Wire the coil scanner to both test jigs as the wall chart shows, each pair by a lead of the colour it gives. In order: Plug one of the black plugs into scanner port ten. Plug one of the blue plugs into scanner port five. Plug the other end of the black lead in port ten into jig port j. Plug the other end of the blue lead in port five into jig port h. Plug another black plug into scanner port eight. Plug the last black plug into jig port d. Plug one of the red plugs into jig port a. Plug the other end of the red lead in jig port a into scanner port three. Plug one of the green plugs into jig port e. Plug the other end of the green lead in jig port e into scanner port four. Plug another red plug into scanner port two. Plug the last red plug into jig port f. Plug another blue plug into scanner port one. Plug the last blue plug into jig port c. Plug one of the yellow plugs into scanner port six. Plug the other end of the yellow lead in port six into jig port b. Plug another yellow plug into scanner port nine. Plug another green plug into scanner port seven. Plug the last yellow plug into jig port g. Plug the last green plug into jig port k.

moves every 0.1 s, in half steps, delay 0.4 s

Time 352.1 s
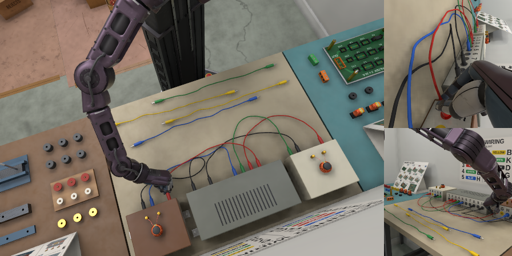C569 R466730282519580443595500532000t515531605i514545606m505537553r492536548l482535543e427652346

R502498499
R501498502
R499498503
R500498504
R500498504
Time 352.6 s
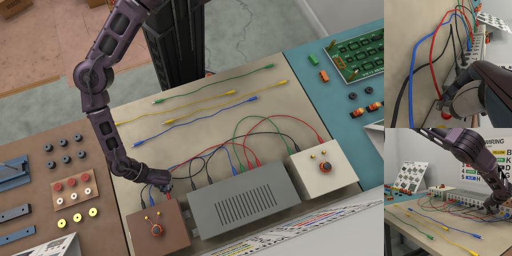C569 R466730282519579442595499531000t514532605i514545606m505537553r492536548l482535543e427652347

R500498504
R500498504
hold
hold
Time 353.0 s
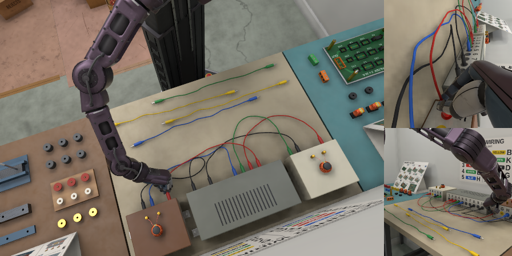C569 R466730282519579442595500531000t513532605i514545606m505537553r492536548l482535543e426652347

hold
Rt501511497i502488496
Rt501503498i501496498m500500503r500500501l500500501
Rt500495499i499506499m500498505r500498506l501498505
Rt500492500i499509500m500499505r500499504l501498506
Rt500492500i499509499
Rm500500502r500500502l500500503
Rt500498500i500502500m500500502
